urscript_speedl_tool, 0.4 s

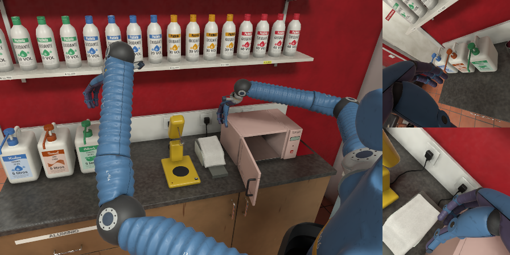R 194 705 1285, -7 98 -20, -40 15 90, 41, tips 15 13 144, 23 69 142, 6 69 142, -10 69 137. L -291 443 900, 0 100 0, 87 0 -49, 116, tips 15 27 139, 23 -111 142, 6 -111 142, -10 -112 137. Camera 1821, 1 50 87, 100 -3 0

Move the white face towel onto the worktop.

speedl(in_tool([0.039, 0.058, 0.077, -0.09, -0.13, 0.15]), a=5) # right
rq_move(165) # right
set_thumb([0.000, 0.000, 0.000]) # right
set_index([0.000, 0.000, 0.000]) # right
set_middle([0.000, 0.000, 0.000]) # right
set_ring([0.000, 0.000, 0.000]) # right
speedl(in_tool([-0.002, 0.000, 0.000, 0.00, 0.00, 0.00]), a=5) # left
rq_move(0) # left
set_thumb([0.000, 0.000, 0.000]) # left
set_index([0.000, 0.000, 0.000]) # left
set_middle([0.000, 0.000, 0.000]) # left
set_ring([0.000, 0.000, 0.000]) # left
